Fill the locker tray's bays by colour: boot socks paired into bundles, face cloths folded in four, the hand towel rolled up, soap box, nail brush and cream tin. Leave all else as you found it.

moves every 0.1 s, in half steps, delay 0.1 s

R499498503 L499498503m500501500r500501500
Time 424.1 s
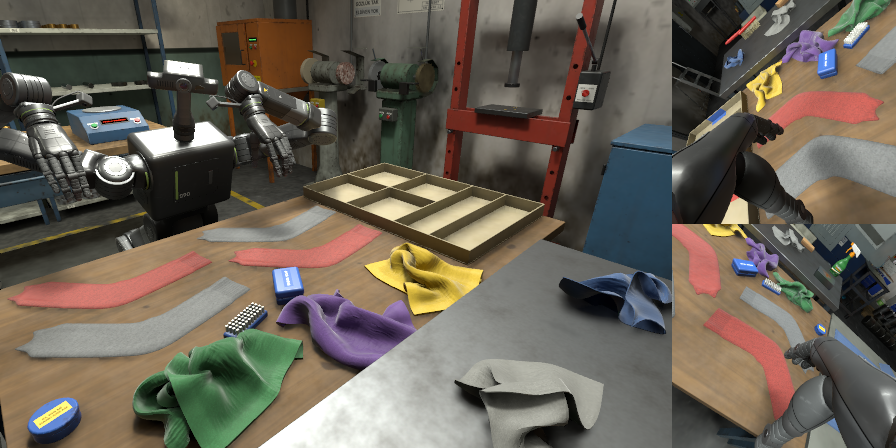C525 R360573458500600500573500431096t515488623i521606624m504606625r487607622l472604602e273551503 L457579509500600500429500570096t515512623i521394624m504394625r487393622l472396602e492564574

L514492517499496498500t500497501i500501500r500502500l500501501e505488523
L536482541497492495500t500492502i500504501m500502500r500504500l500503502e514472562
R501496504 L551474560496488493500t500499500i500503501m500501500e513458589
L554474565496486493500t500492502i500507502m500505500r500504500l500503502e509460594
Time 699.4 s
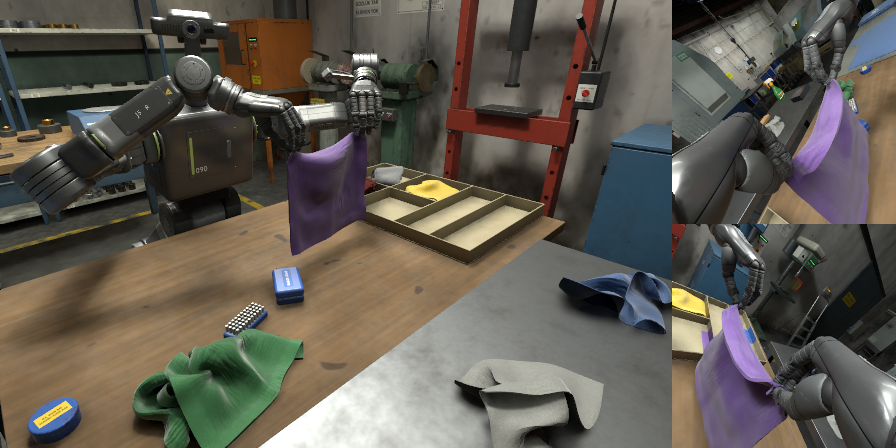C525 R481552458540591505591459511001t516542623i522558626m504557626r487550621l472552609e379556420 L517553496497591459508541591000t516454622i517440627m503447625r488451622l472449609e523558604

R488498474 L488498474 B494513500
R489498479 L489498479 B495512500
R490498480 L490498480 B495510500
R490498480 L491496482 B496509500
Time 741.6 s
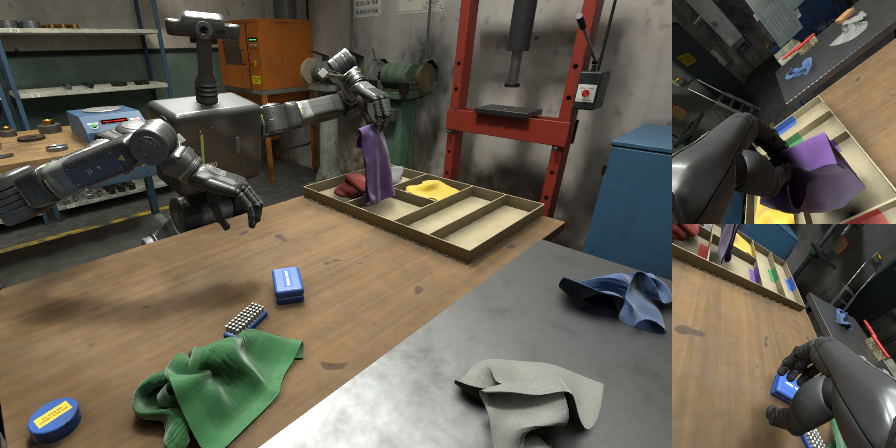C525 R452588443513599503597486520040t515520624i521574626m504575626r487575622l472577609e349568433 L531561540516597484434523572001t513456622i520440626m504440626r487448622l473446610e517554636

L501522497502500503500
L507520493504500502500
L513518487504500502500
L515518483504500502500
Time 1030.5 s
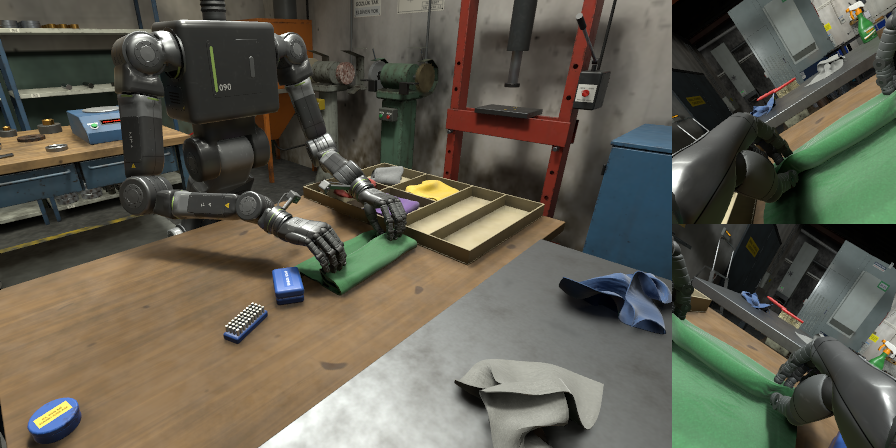C525 R503612439554581478566443451014t516533624i521561625m504562625r488560621l472562610e385587483 L535613472525582448449557565016t515468624i521438625m504438625r488439621l473439610e490587589

R498488504503500505500t500498500i500502500m500501500r500504501l500503500e497492481 L495490503505500504500t500504500i500498500m500498500r500497500l500495500
R498486501505500508500t500496499i500506500m500505500r500507500l500507500 L498486501509500506500t500505500i500495500m500495500r500494500l500493500
R499482498510500512500t501501499i500501500m500501500r500502500l500503500 L501482497514500510500t500501500r500497500
R502478499513500516500t500497500i500505500m500505500r500505500l500505499 L503480498516500513500t500502500i500496500m500496500r500496500l500495500
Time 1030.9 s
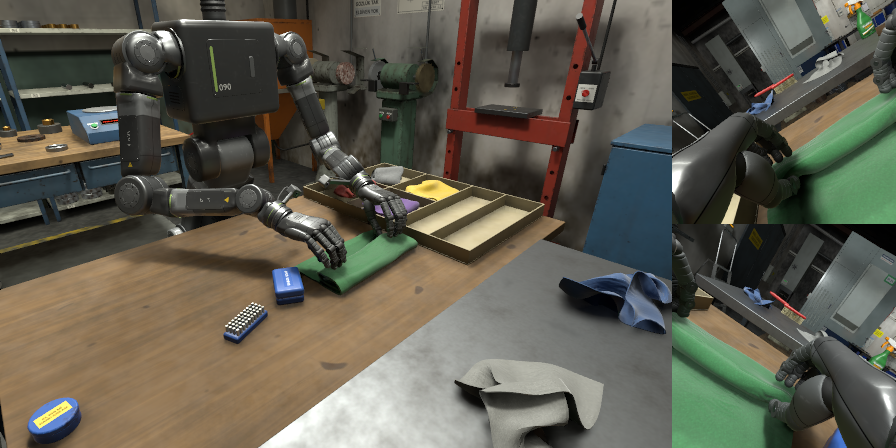C525 R502610440549585481569448450025t515526624i521566625m504566625r488567622l472569610e385586479 L534611472521585451447552567027t515474624i521433625m504433625r488433621l473431610e493585589

R502478499514500517500t500498500i500502500m500502500r500502500l500502499 L503478498516500513500i500498500m500498500
R503478498514500517500t500496500i500504500m500504500r500504500l500504500 L503478498516500513500t500503500i500497500m500498500r500497500l500497500
R504480495512500518500 L504478495519500514500
R509480492516500521500 L508480490521500517500m500499500
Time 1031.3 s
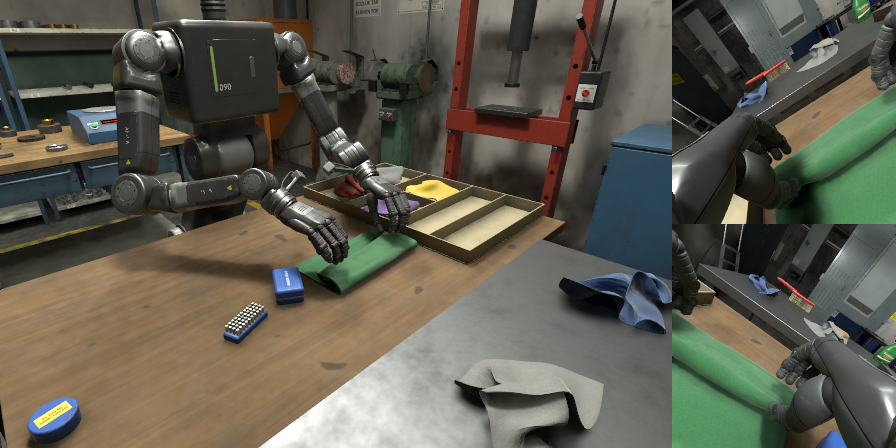C525 R502606439538592489574462445031t515524624i521570625m504570626r488571622l472573609e388583471 L535607472513592462442538572032t515477624i521430625m504430625r487429621l473427610e502582586

R514484489518500524500 L513484487522500519500
R521486484519500526500 L518486484525500520500
R522490483519500526500 L517488482525500520500
R521490481519500526500 L519488481526500521500
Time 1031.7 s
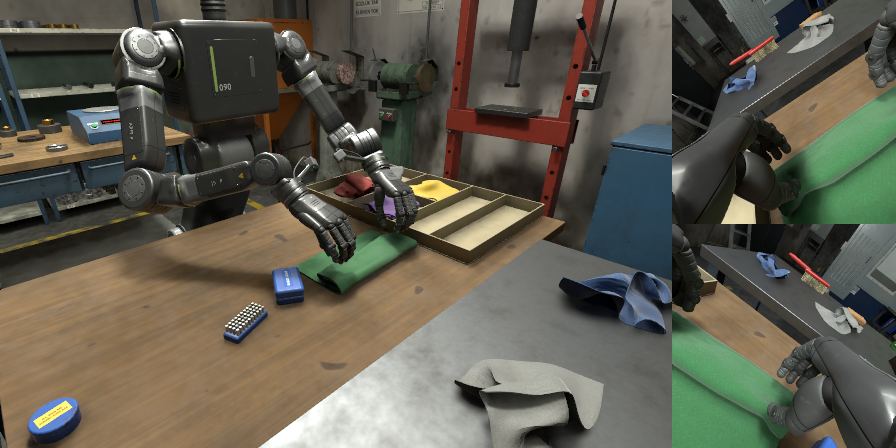C525 R505603437522598501579483441034t515522624i521571625m504571626r488572622l473574609e397578463 L537605470500598478438517577034t515478624i521429625m504429625r487428621l473426610e510577578

R517490482519500526500 L517490482526502521500
R517488482519500526500 L518488484525502520500
R517488482519500526500 L517490482525500520500
R518490484519500526500 L518490484525500520500
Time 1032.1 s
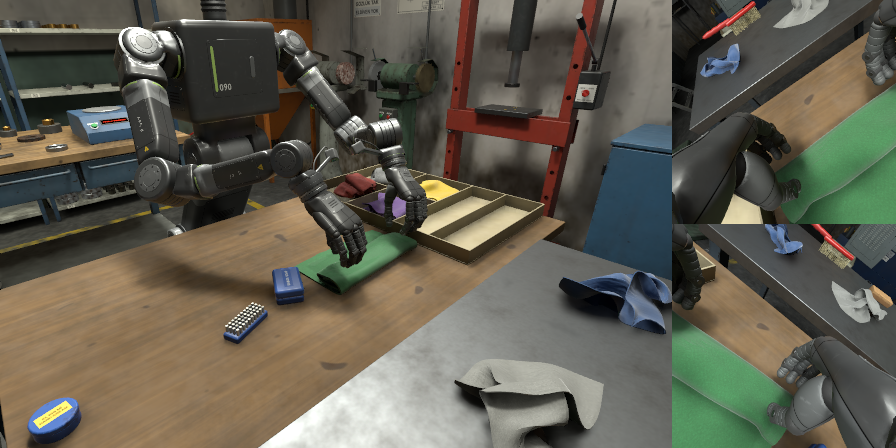C525 R509602433503599515580507441034t515522624i521571625m504571626r488572622l473574609e410571457 L540604467485599496438493578034t515478624i521429625m504429625r487428621l473426610e516569565

R516490485518500524500 L516488485524500518500
R509492492511500514500 L509490492514500510500
L502492496505500504500
R497496502500500500500
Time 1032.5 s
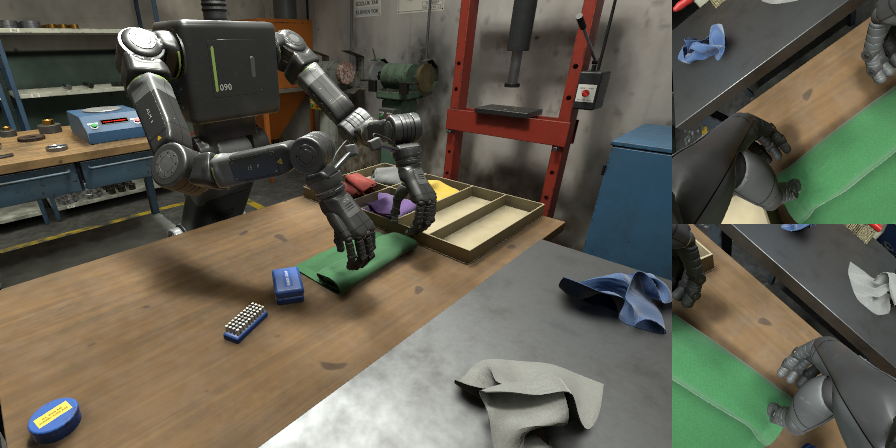C525 R511601431490596526578524443034t515522624i521571625m504571626r488572622l473574609e422563455 L543602464474596510440476576034t515478624i521429625m504429625r487428621l473426610e519562553

hold
hold
hold
R502508499503500505500 L500510500504500502500
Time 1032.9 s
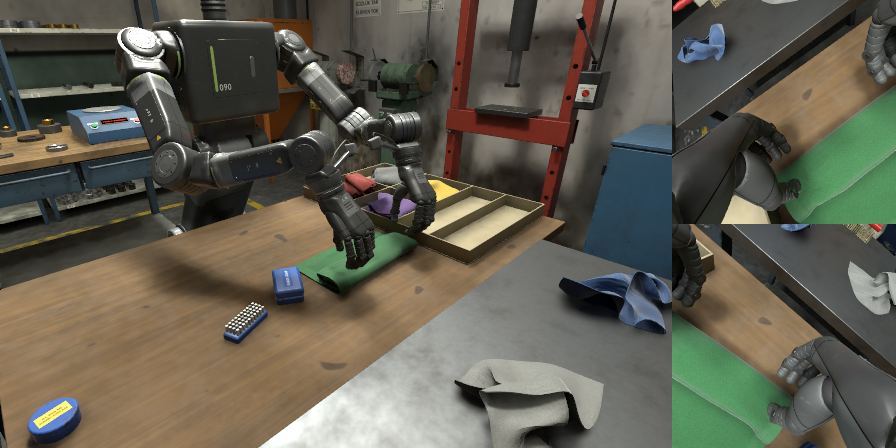C525 R511601431490596526578524442034t515522624i521571625m504571626r488572622l473574609e422563455 L542602465474596509440476576034t515478624i521429625m504429625r487428621l473426610e519561553

R503518498505500508500 L502518499508500505500
R503522498507500510500 L501522497510500508500
R502522499505500508500 L501522497509500506500
R501524502503500505500 L500524500505500504500
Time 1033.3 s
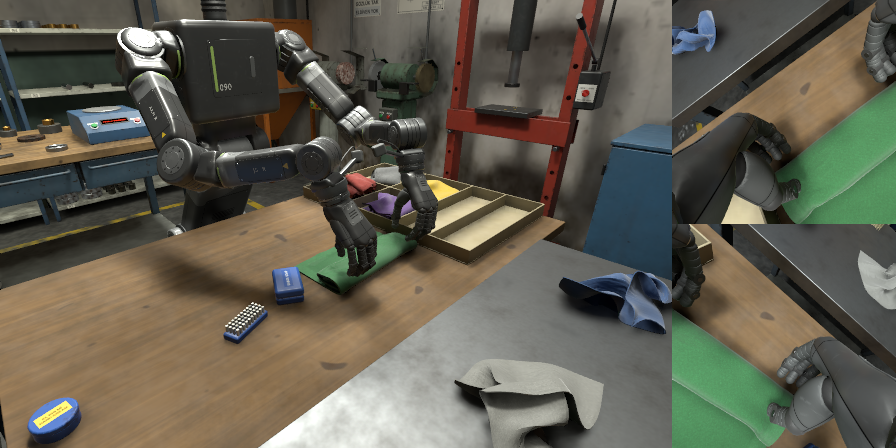C525 R512605430484594530577531444034t515522624i521571625m504571626r488572622l473574609e425561455 L543606464470594515441469575034t515478624i521429625m504429625r487428621l473426610e518560550

R500524500 L499526503
R497524499 L498528504
R496524501 L497528502
R497526502 L498526501
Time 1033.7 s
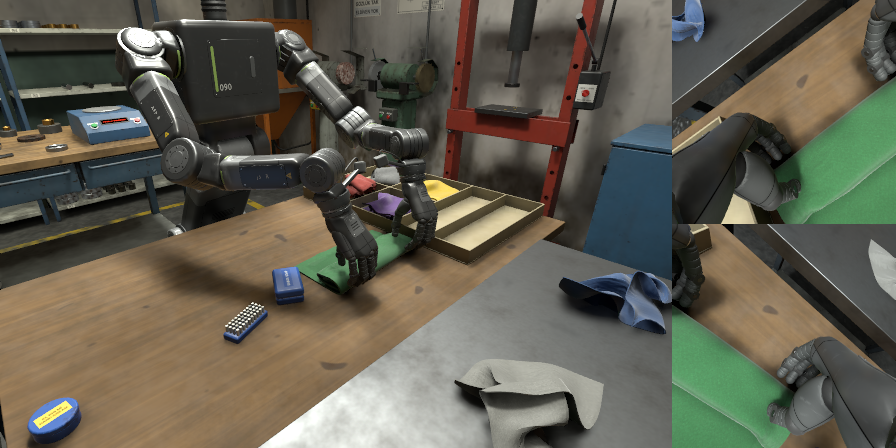C525 R512610430483594531576532444034t515522624i521571625m504571626r488572622l473574609e427560456 L543611464469594516441468574034t515478624i521429625m504429625r487428621l473426610e517560548

R499526503 L498524501
R499516503 L501514502
hold
R498498501 L498498501
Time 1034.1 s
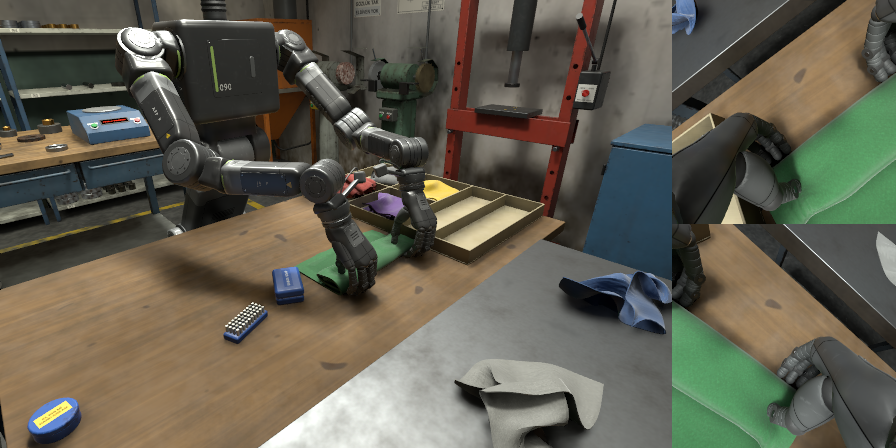C525 R512615430483594531576532444034t515522624i521571625m504571626r488572622l473574609e427561457 L543616464469594516441468574035t515478625i521429625m504429625r487428621l473426610e516561548

Lt500499500
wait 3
R498496501 Lt500499500
hold
Rt501500501
Lt500498499
hold
R499498503501500502500t500503500i500499500m500499500r500495500l500495500 L498498501501500502500i500501500r500505500l499504500
R498498504504500502500t500510498i500495499m500497499r500493500l500493500 L498498501504500502500t500493499i500504499m500502499r500506500l499506500
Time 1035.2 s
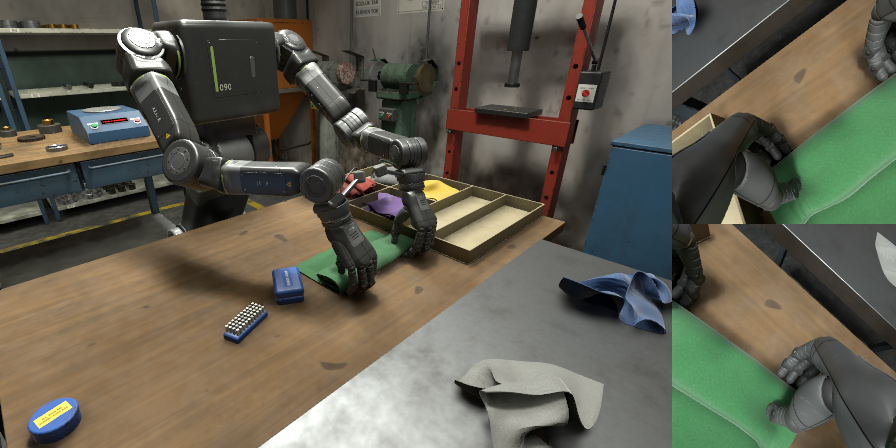C525 R512615430483594530576532444034t515522625i521571625m504571626r488572622l473574609e427561457 L543616464469594516441468574034t515477624i521429625m504429625r487428621l473426610e516561548

R498498504505500504500t501519495i500490498m500494498 L498498501505500504500t501482496i500509498m500505499
R497498502504500507500t503528490i499486496m500492497r500496500l500496500 L497498502505500504500t503472491i500514496m500507498
R498498501504500507500t503526490i499486496m500492498 L497498502505500504500t503473490i499513496m500507498r500501500l500502500
R498498501503500505500i500489497m500493499r500497500l500498500 L497500502505500504500i499511497m500506498r500503500l500503500
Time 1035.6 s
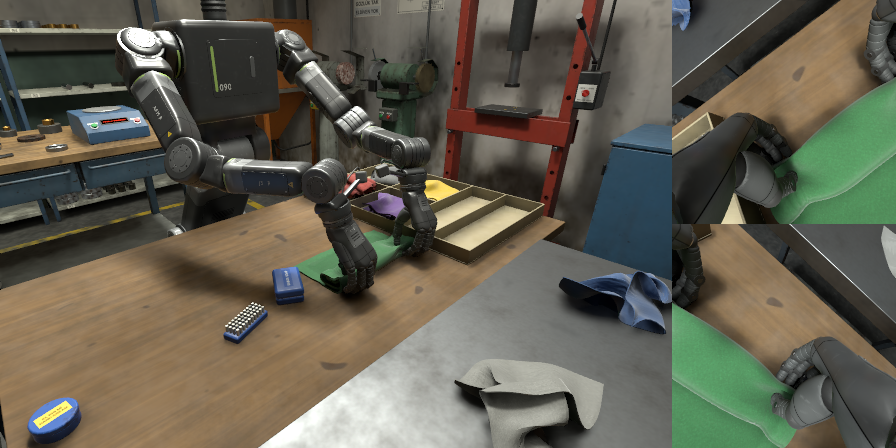C525 R511615431480592533575536445011t516538621i521563624m504566624r488565622l472567610e429560457 L543616464466592519442464573014t516463621i521437624m504433624r487434621l472432610e516559546

R498498501503500505500i500489497l500498500 L497500502505500504500t502485494m500506499r500504500l500503500
R498498501504500507500t501517493i500488497m501494499r500497500l500497500 L497498502505500504500t502484494i500511497r500504500l500503500
Rt501518492i499487496m501494498r500497500l500497500 L498498504505500504500t502483493i500512497m500506499r500503500l500503500
R498500504t501519492i499486496m500493498r500497500l500497500 Li500513496m500506498r500503500l500503500
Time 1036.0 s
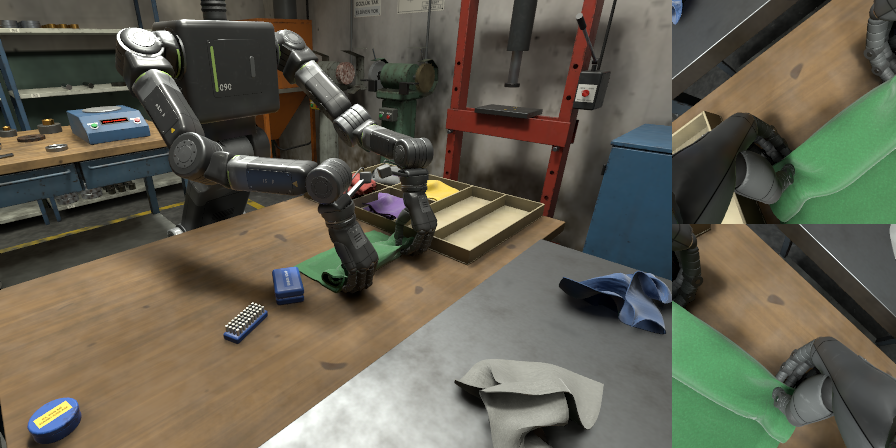C525 R511615431476590536573541446006t517541621i521562624m504563624r488562622l472564610e432557457 L542616465464590522443460572007t516459620i520438624m504437624r487437622l472435610e516557544

Rm500493498r500497500l500497500 Lt502482492i500514496m501507498r500503500l500503500
Rt501520491 L498498501r500503500
Ri500485495m501493498r500497500l500498500 Lt502481492i499514496l500502500
Rt501521491 Lt502480491i499515495m500507498r500503500
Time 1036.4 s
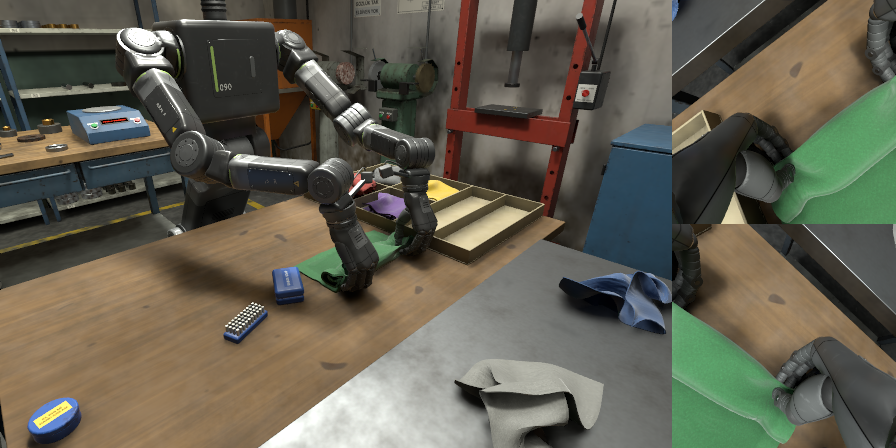C525 R511614431475590536573542446005t517541621i520562625m504561624r488559622l472560610e432557457 L542616465463590523444458571006t517459621i522439624m505438624r487440622l472439610e516557543

L497498502l500502500
Rt501521490i500484495m500493498l500499500 Lt502479491i499516495m500508498
Rt501522489m500492497r500498499 L498500504m500508497r500502500
R498500504i499483494l500499500 L498500504t502478490l500501500
Rm500492497l500499500 Li499517494m500509497r500503499l500502500
Rt501523489r500498500l500499500 Lt502477489
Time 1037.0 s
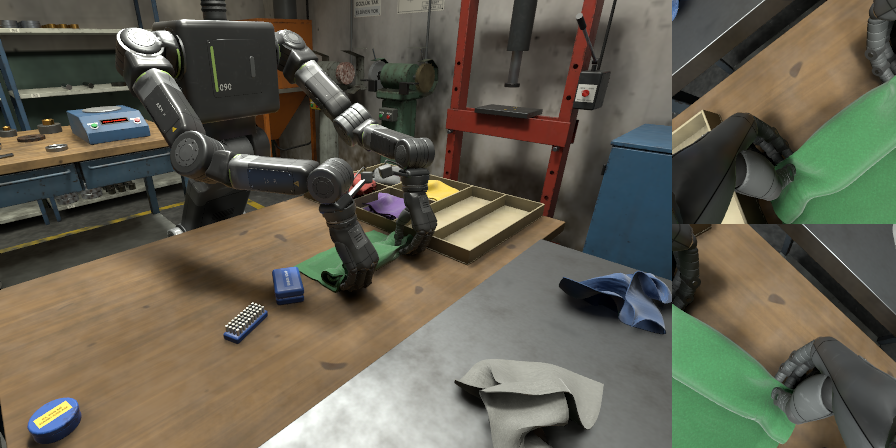C525 R511614431476590536573542446005t518541622i521562625m504560625r487557622l472559609e432557457 L542616465463590523444458571005t517459622i521439625m504439625r487443622l472441610e516557543

Ri499483494
Rm501492497l500499500 Lt502476489i499518493m501509496r500502500l500501500
R502500496498500497500 L505498497498500497500r500502500l500501500
R511496488493500490500r500498500 L515494486490500492500
R517494479489500486500i500482494 L522492479484500487500
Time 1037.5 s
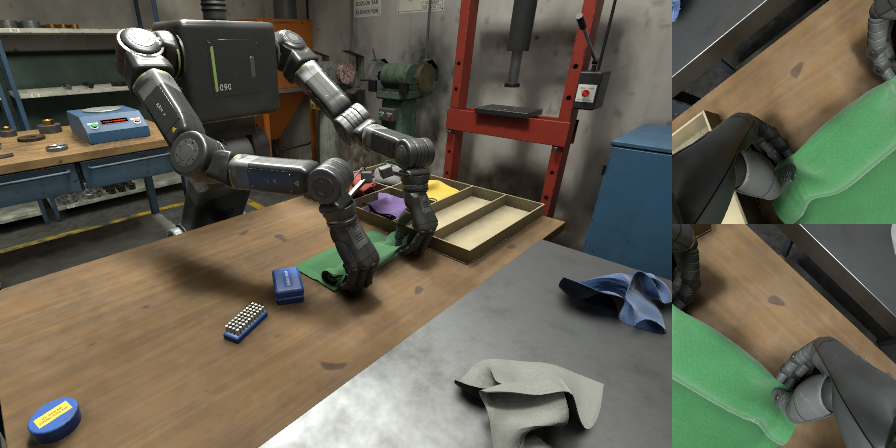C525 R512614431477591535574540446005t517541622i520562625m504560625r487557622l472557609e432557457 L543616464464591522443460572005t517459622i522440625m505440626r487444622l472443610e516557543

R522492476486500483500 L525490476481500486500r501502500l500501500
R524492478485500481500t501524489m500492497l500499500 L524492478481500486500
R524492478484500479500m500491497 L522492479480500484500m500510496
R521490481484500479500r500498499 L521492481479498483500
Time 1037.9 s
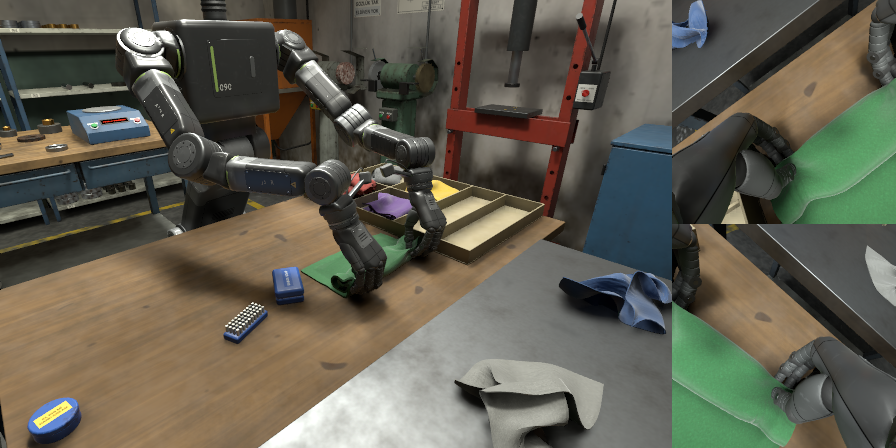C525 R517614425488596527578525443004t518541622i522562626m504560625r487556622l472557609e431558457 L548615459473596510440475576004t517459622i523439626m505440626r488445622l472444610e516558544

R518488484483502478500i498481493l500499500 L518488484479498483500
R512488490484502479500t501524488i498480492r500497499 L512486490480500484500t501476488r500502499e505514526
R504486495485500481500m501490495 L504486495481500486500
R497484502486500483500e462522496 L498484501481500486500
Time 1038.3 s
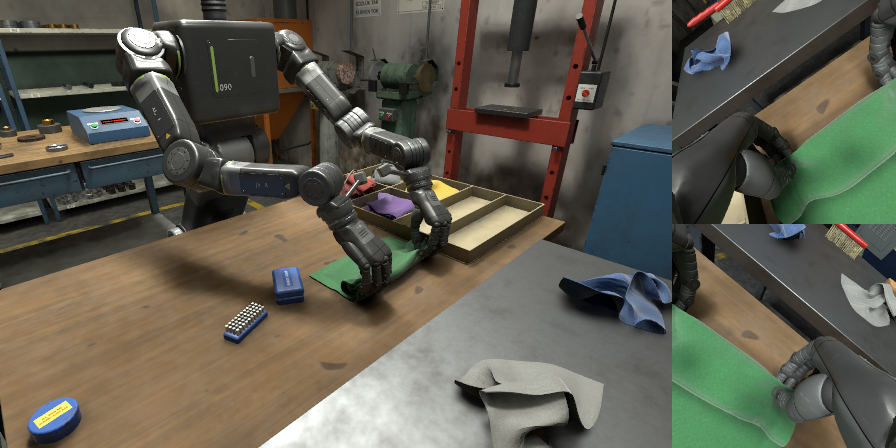C525 R521612421503599515580507441004t517542622i520563626m504560626r487555622l472556609e427561457 L553613455485599496438493578004t517458622i523439626m504440626r488445622l472444610e516561548

R491482508488500482500e458524498 L493484507484500487500
R488482510488500482500 L490482511484500487500
R488484510487500484500 L488482510482500488500
R484488513487500484500 L487488516481500486500
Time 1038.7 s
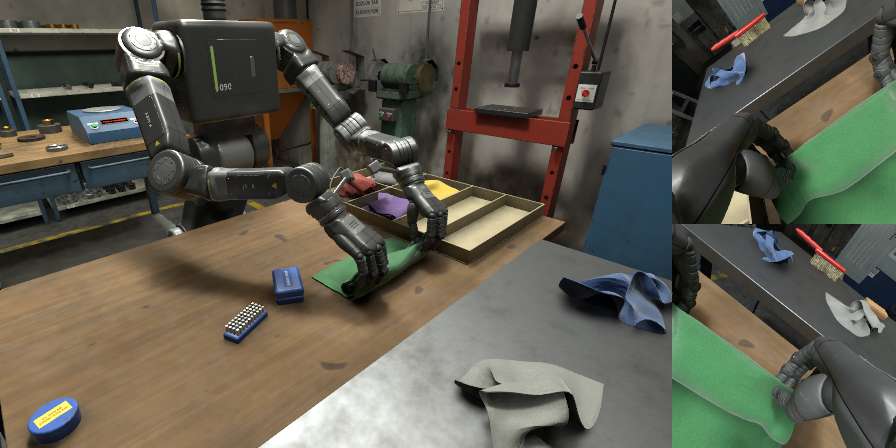C525 R520609422514599508580493441004t518542622i519563626m504560626r487555622l472556609e419567457 L552610455493599486438507578004t517458622i523439626m504440626r488445622l472444610e516566556

R482490516485500481500 L483492518481500486500
R478494521484500479500 L478496521480500484500t501477489
R475496524484500479500 L476496522480500484500
R475498524486500478500t501523489 L476498525480500484500
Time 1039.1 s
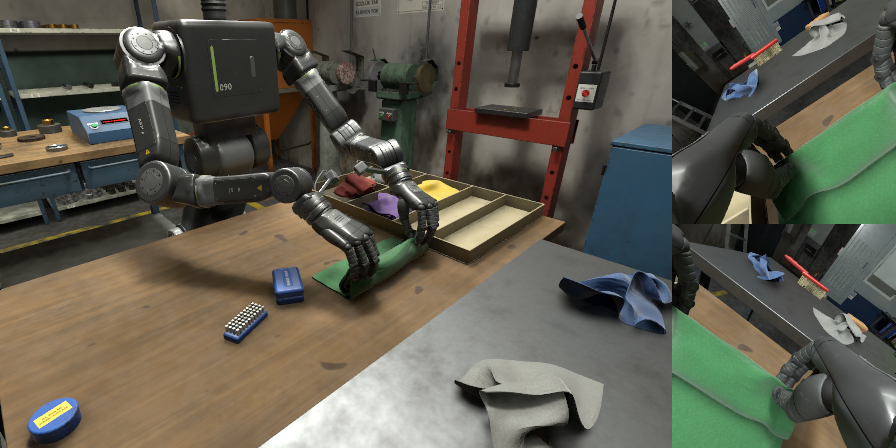C525 R517607425529596496578474443003t518543622i519563626m504560626r487555622l472556609e409573460 L549609458505596471440526576004t517458622i523439626m504440626r488445622l472445610e513572566

R476500522486500478500 L478500524480500484500i497519493
R476502522486500483500 L476504522481500486500
R477504520487500484500 L476506522484500487500
R479506519489500486500 L478506521487500487500t502477489i500521492l500501500
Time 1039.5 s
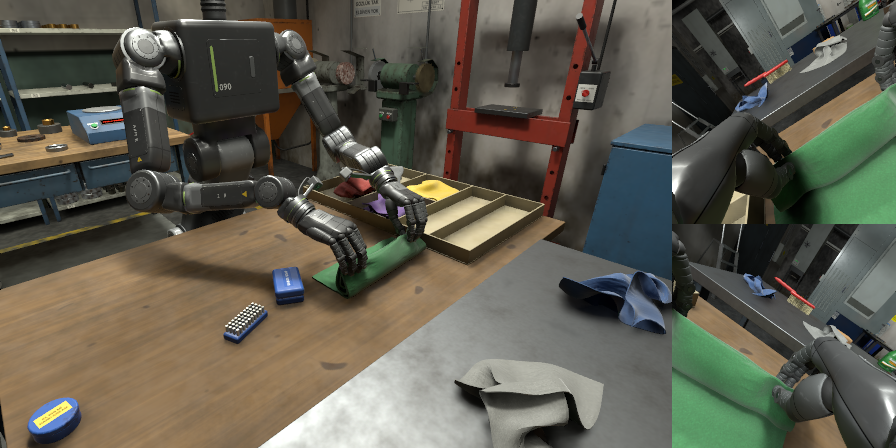C525 R513607429540591488574460446003t518543622i519563626m504560626r487555622l472556609e399580467 L545609462514591460443540572003t517457622i520438626m504440626r488446622l472445610e506579576

R479508519491502487500 L480506520488500489500
R480508520491500487500 L480506520487500492500m500511495
R480510520490500488500 L480508520487500492500
R480510520491500489500 L481510519489500490500r500502499
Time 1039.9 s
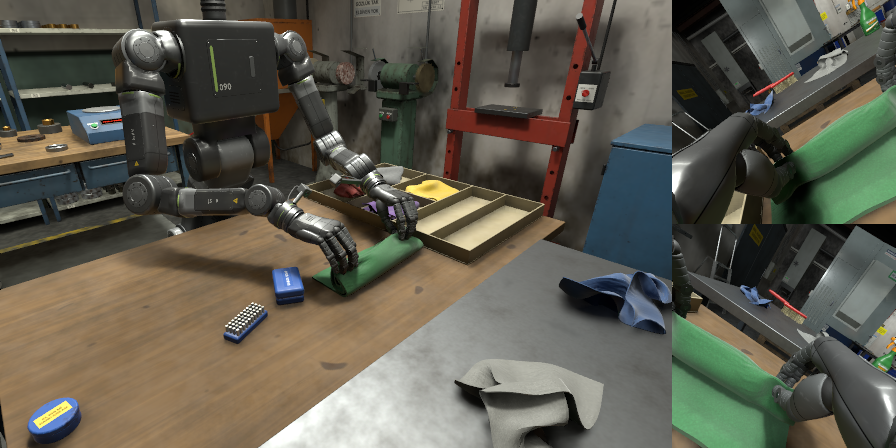C525 R508608433550584481569448450003t518543622i519563626m504560626r487555622l472556609e392584475 L541610466521584451447552567003t518457622i522438626m504440626r488446622l472445610e498584582

R480510520495500492500 L481512519491500494500e465514520
R482512516496500493500 L482512516494500494500e469512518
R484514515496500493500 L484514515494500494500e465512513
R489512512497502495500 L488510510e469508508
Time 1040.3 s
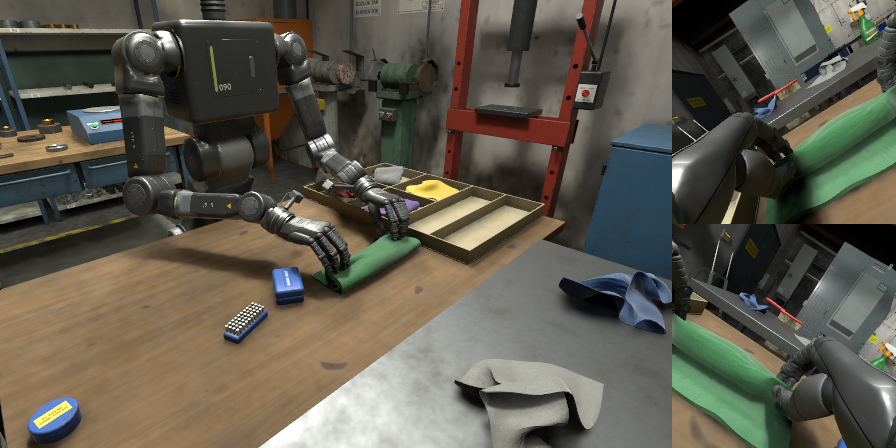C525 R505611437555580477566442452003t518544622i519563626m504560626r487555622l472556609e388587482 L537612470526580446450559564003t518457622i522438626m503440626r487446622l473445610e490587586

L494504506e486504504
Le496502501
L500500500
hold
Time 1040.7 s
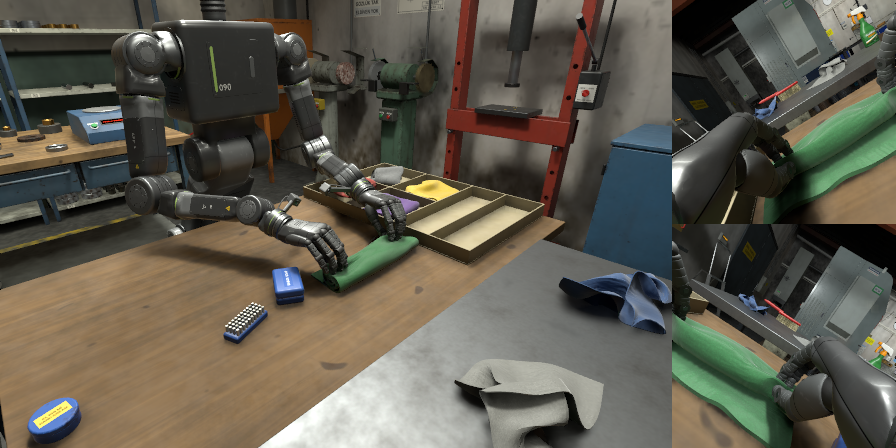C525 R504612438556579476564440452003t518544622i519563626m504560626r487555622l472556609e387588486 L536613471526579445451560563003t518457622i522438626m503440626r487446622l473445610e486588587

hold
hold
R500500500
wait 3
R495502503 L497500502
R493504507501500502500 L493502507501500502500
R489504509502500503500 L489504509504500502500
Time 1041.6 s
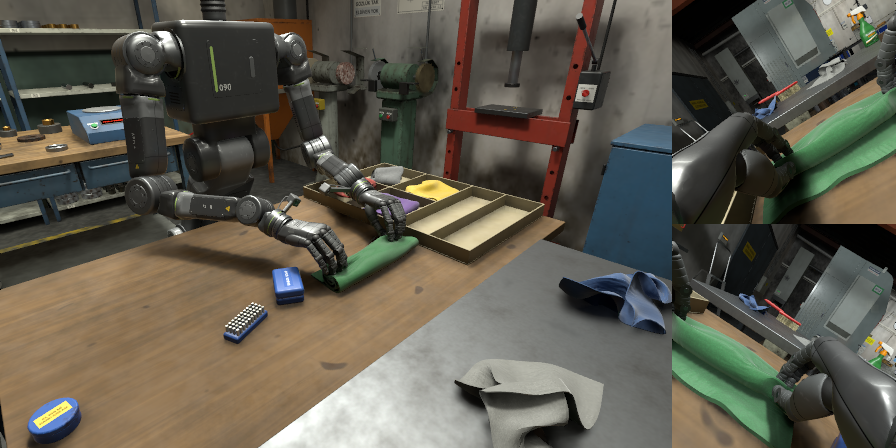C525 R503612438556579476564440452003t518543622i519563626m504560626r487555622l472556609e387588487 L536614471526579445450560563003t518457622i522438626m503440626r487446622l473445610e486588587

R489502509503500505500 L491504508504500502500
R493502504 L493502504
L497500502501500502500
hold
